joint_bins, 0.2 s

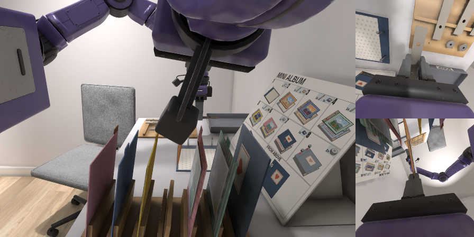R joints 150 2 -18 99 -149 116 18, 500 -176 326, 0 94 -34, -98 6 17, 1. L joints 128 20 1 78 -2 -58 8, 576 373 86, 0 0 -100, 7 100 0, 23. Torso joints 731. Base. Camera 463 -491 348, 4 95 -30, 100 -4 0

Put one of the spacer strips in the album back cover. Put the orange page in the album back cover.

130 120 131 132 138 125 131 0 128 128 128 128 128 128 128 0 128 128 128 128
